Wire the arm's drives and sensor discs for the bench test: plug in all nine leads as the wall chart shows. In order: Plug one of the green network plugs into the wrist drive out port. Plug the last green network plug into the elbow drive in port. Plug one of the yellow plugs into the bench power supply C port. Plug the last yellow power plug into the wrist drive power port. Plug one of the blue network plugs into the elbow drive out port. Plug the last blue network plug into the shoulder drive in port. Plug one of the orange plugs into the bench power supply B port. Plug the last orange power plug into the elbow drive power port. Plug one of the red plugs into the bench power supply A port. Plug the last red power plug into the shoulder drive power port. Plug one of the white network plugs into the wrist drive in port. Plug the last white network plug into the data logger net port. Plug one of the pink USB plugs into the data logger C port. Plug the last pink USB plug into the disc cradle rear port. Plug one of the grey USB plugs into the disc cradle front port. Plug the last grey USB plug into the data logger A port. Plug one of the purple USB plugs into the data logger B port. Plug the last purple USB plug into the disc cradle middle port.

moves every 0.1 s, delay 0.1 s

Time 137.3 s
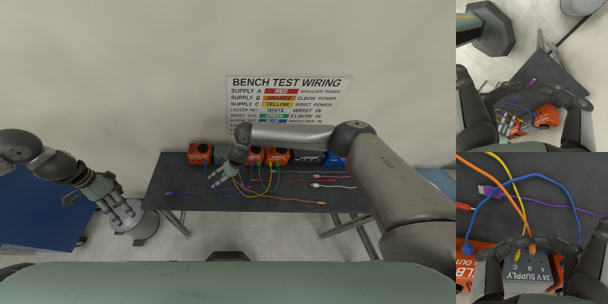C551 R502660344489598514407494464000t500489628i523603628m500506630r477603628e581570317 L403635307518598505444506583015t500517629i523398630m500484631r477398630e355552241 E500551

R488503512501518500500e477505503
R488507512500518500500e477509501
R489510510500517500500e477508501
R493508507501512500500
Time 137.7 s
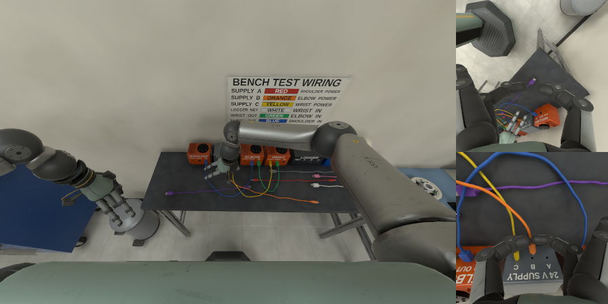C551 R497663350493598516401495491000t500489628i523603628m500506630r477603628e571572319 L403635307518598505444506583015t500517629i523398630m500484631r477398630e355552241 E500551

R497505504501506500500
R499502502501503500500
R500501500501502501500
R500500499500501501500
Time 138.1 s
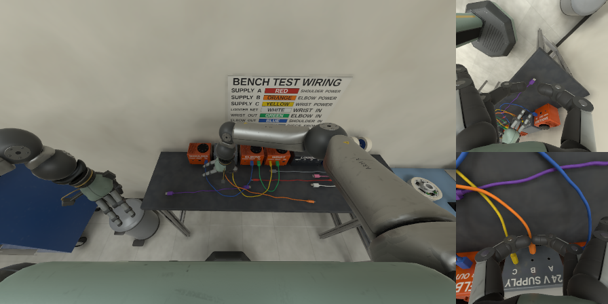C551 R495665352495598518400495500000t500489628i523603628m500506630r477603628e567573319 L403635307518598505444506583015t500517629i523398630m500484631r477398630e355552241 E500551

hold
hold
hold
hold
hold
